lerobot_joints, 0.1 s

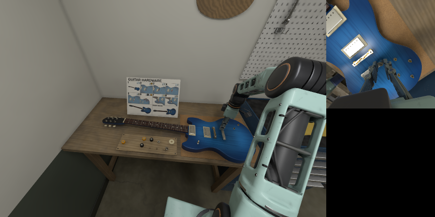R joints 16 42 9 88 -8 50 -77, 579 -100 86, 0 0 -100, 95 -30 0, 22. Torso joints 424. Base. Head 15 42. Camera 1 157 687, 72 19 -67, 26 -97 0
{"j1.pos": 16.3, "j2.pos": 42.3, "j3.pos": 8.9, "j4.pos": 87.7, "j5.pos": -8.0, "j6.pos": 50.4, "j7.pos": -77.2, "grip.pos": 16, "t1.pos": 424.1, "forward.pos": 0.0, "left.pos": 0.0, "turn_left.pos": 0.0, "pan.pos": 15.0, "tilt.pos": 42.0}

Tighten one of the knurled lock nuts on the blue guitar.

{"j1.pos": 20.8, "j2.pos": 42.9, "j3.pos": 15.4, "j4.pos": 87.8, "j5.pos": -13.7, "j6.pos": 50.9, "j7.pos": -99.8, "grip.pos": 16, "t1.pos": 424.1, "forward.pos": -0.2, "left.pos": -0.1, "turn_left.pos": 0.0, "pan.pos": 15.0, "tilt.pos": 42.0}
